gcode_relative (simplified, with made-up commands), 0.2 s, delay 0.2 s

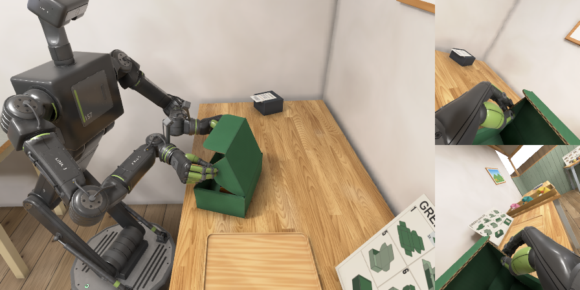R 542 -63 967, 92 28 -27, 32 -94 11, 0, tips 15 39 124, 21 53 125, 6 52 125, -10 43 56, -22 42 51. L 542 172 967, 94 -20 -27, -23 -97 -9, 0, tips 18 -40 124, 24 -54 126, 6 -51 124, -10 -43 56, -22 -42 51. Base. Camera 827 -749 1543, -30 78 -55, 94 34 -5

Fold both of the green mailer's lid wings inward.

T1 G91 G1 X-6.2 Y0.3 Z-7.4 A-0.1 B-2.0 C0.1 S0.0
T2 G91 G1 X-5.8 Y-0.9 Z-6.6 A-0.1 B-1.9 C-0.1 S0.0
